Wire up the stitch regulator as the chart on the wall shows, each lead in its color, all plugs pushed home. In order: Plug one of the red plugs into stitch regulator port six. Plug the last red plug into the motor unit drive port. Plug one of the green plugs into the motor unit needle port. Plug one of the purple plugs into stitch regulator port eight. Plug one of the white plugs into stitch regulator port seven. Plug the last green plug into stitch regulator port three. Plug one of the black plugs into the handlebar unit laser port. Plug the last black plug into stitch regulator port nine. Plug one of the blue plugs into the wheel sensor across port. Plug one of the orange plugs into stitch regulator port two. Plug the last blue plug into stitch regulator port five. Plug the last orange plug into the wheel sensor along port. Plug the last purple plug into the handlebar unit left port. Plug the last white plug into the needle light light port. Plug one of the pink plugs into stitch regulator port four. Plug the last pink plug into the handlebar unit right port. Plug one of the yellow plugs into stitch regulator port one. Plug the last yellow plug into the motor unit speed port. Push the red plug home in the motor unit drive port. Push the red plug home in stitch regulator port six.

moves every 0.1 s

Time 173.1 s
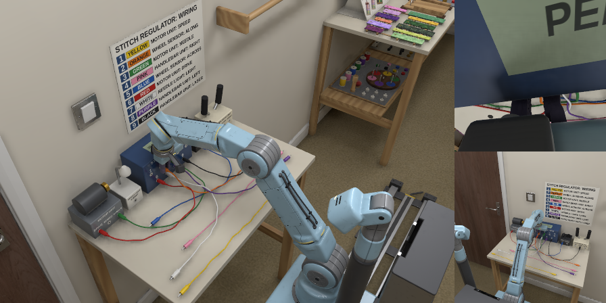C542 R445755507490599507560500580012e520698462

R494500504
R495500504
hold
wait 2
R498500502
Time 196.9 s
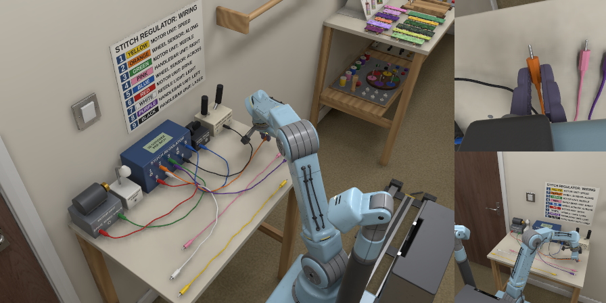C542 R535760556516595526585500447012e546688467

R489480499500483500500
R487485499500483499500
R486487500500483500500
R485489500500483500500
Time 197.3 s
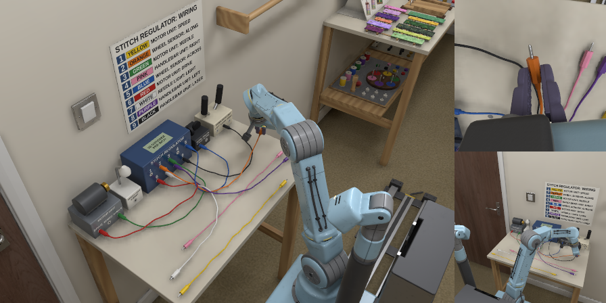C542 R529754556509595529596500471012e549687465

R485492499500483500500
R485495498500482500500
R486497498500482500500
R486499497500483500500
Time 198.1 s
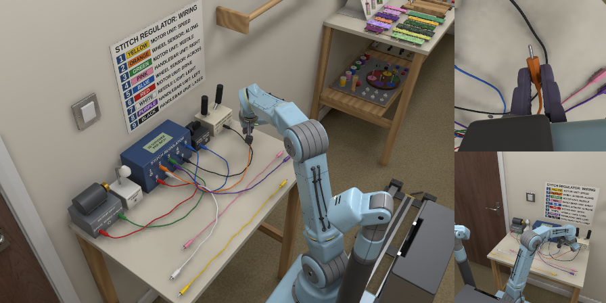C542 R516752553493595530597500524012e551686464

R485500493500482500500
R485500493500483500500
R484501494500483500500
R483501495500483500500
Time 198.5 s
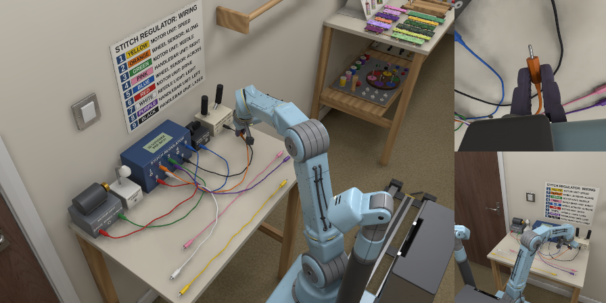C542 R509752550485595527587500549012e552686464

R482502496500482501500
R481506496500482501500
R480510496500483500500
R477517497500483500500
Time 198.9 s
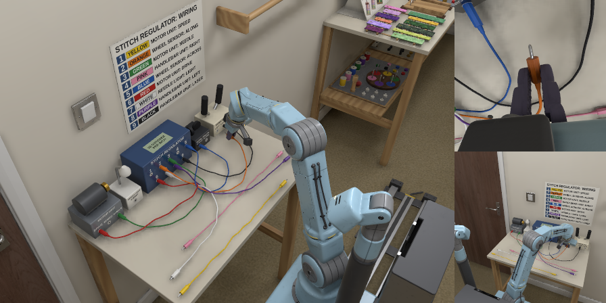C542 R500755548478595522571500570012e551687467

R477523500500485500500
R478525504500489500500
R480522507500494500500
R483516508
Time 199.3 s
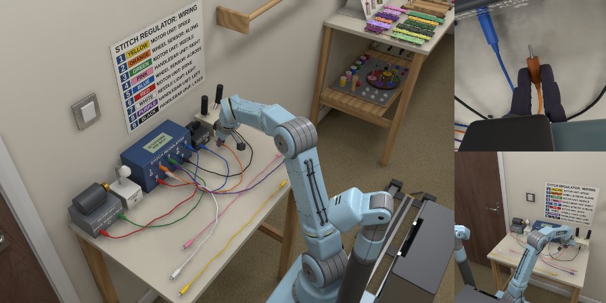C542 R491765550476595518561500580012e546692475

R486512509
R491507506
R495506504
R498503502
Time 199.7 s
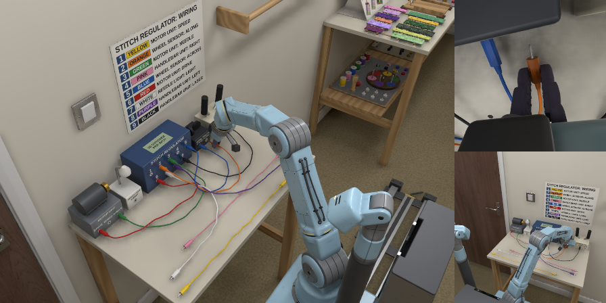C542 R487768553476595518561500580012e543695479

hold
hold
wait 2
R498499501
R497499502
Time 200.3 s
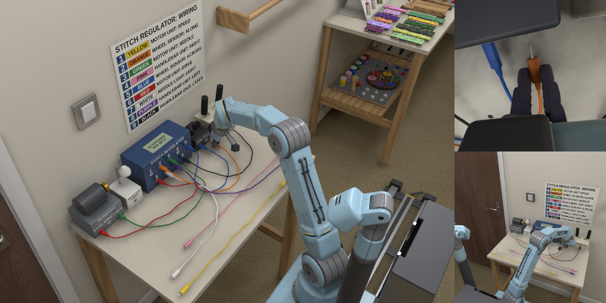C542 R487768553476595519561500579012e543695479

R497500502
R497500502
R496499503
R496499503
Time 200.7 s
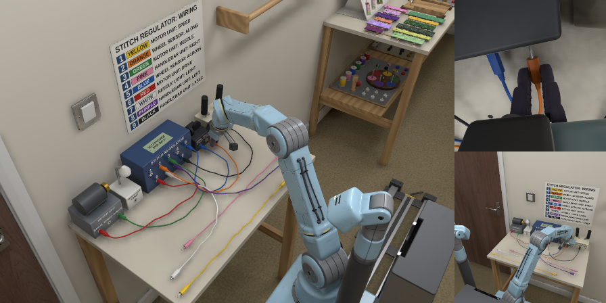C542 R485768555476595519561500579012e542696480

R496500503
R496501502
R497500502
R498499502
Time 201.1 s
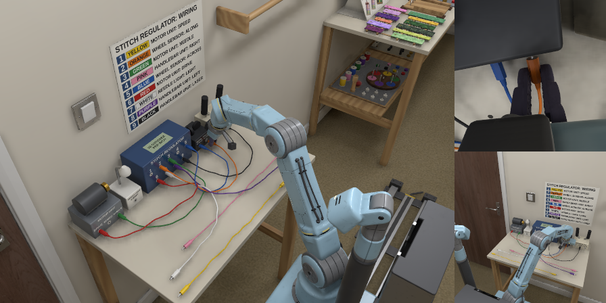C542 R484768555476595518561500579012e541697481

R497500502
R497500502
R497500503
R497500503
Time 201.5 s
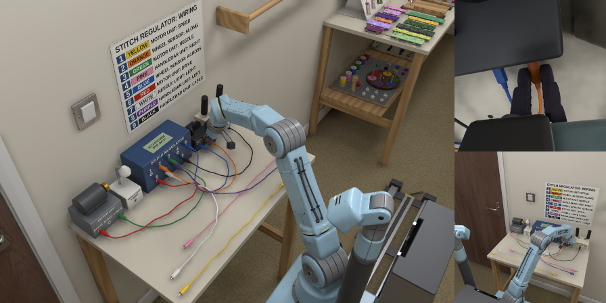C542 R483768556476595518561500579012e540698482

R496500503
R496500503
R495500504
R495500504
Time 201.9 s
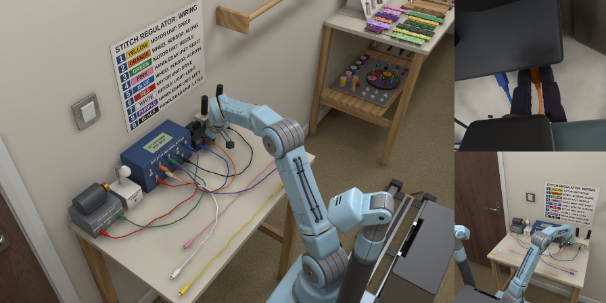C542 R482768557476595518561500579012e539699482

hold
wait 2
R499500501
R500500500
hold
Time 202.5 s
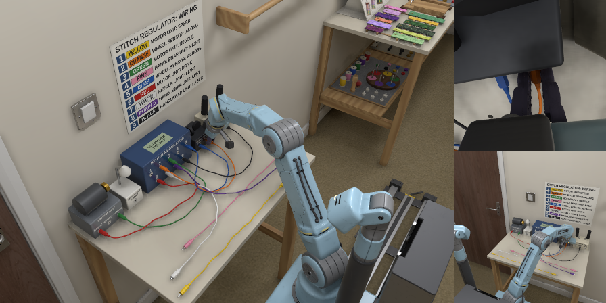C542 R482768557476595518561500579012e539699482

R501500499
hold
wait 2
R501500499500500500515
R500500499500500500508
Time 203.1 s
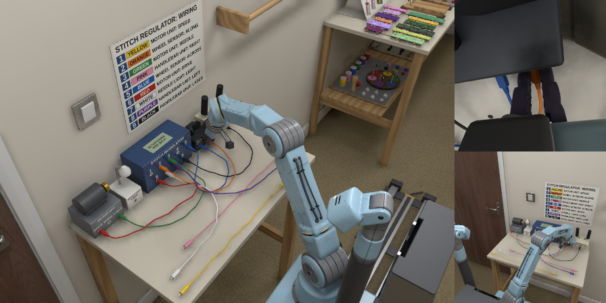C542 R482768557475595519561500579014e539699482

hold
hold
hold
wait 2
R501496499
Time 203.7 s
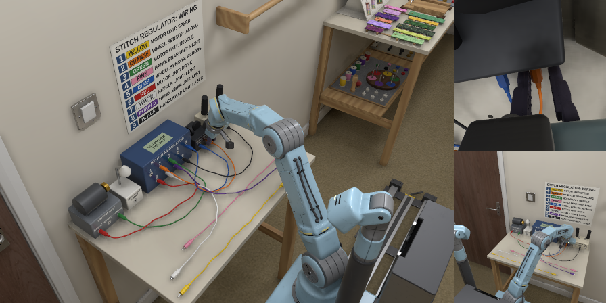C542 R482768557475595519561500579020e539699482

R503492498
R505485497
R506481496
R512479493500503500500
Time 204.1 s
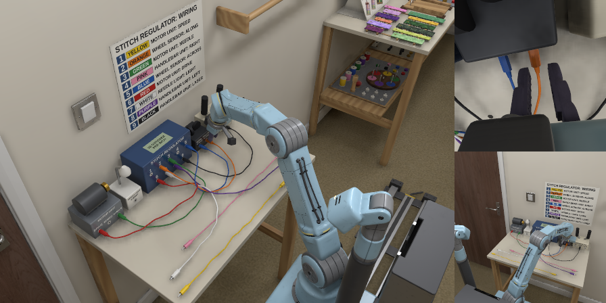C542 R484761555475595519561500579020e541696480

R520480490500507500500
R523484491500511500500
R523488493500515500500
R523492494500517500500
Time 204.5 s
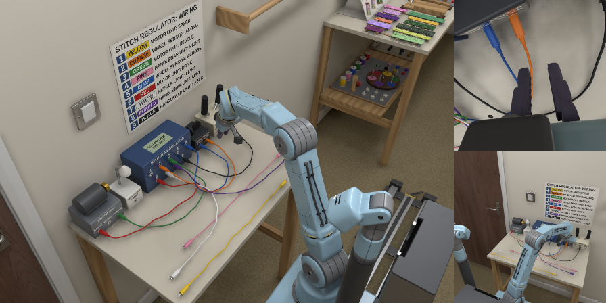C542 R494755551479595523575500566020e546691472

R524493494500517500500
R523496494500517500500
R524498493500517499500
R525499494500516499500
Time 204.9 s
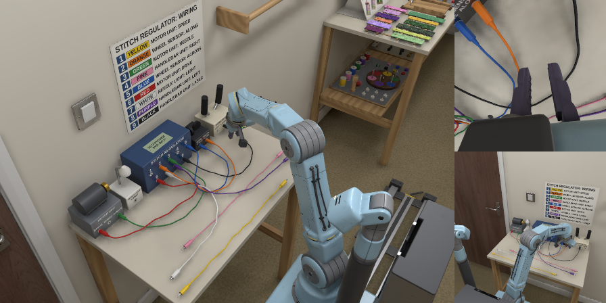C542 R505753548486595528589500545020e549687464

R525500494499516500500
R525500494499517500500
R524500495500517500500
R522499495500517500500
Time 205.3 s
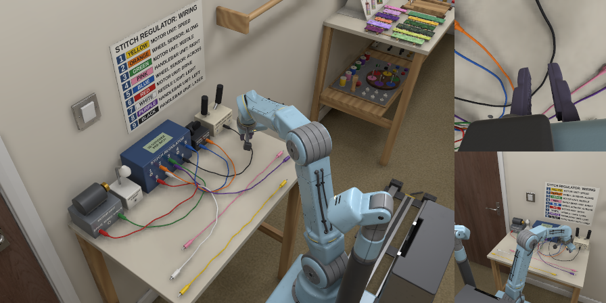C542 R515753545493595530598501520020e552684459

R523500494500517499500
R523500494500516499500
R523499494500516500500
R523500494500517500500
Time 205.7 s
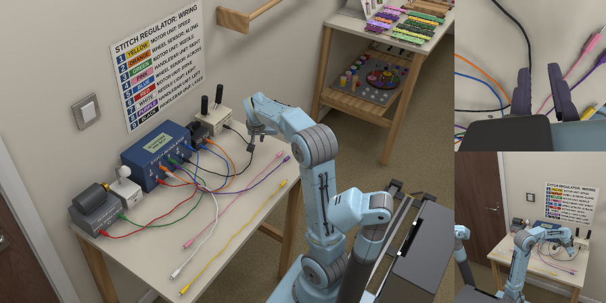C542 R526753543501595531600500495020e555682455

R524499494500517500500
R523500494500517500500
R522501494500517500500
R522503494499517499500
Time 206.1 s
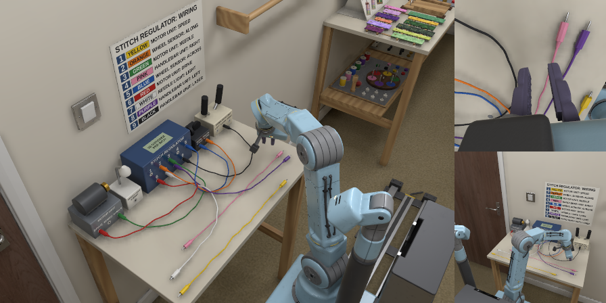C542 R536753540509595530595501469020e558681451

R521504494499516499500
R521507494500517500500
R521509494500517500500
R519511495500515500500
